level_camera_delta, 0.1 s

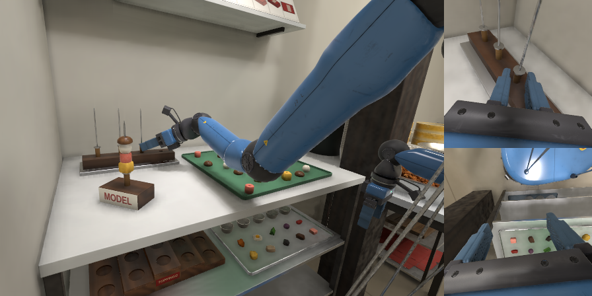R 497 372 637, -4 100 6, -78 0 -62, 94. L -257 217 784, -89 43 16, 17 0 99, 28. Camera 1129, 2 26 97, 100 -6 0

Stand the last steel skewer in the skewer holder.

R500500500 L520487498503499498500
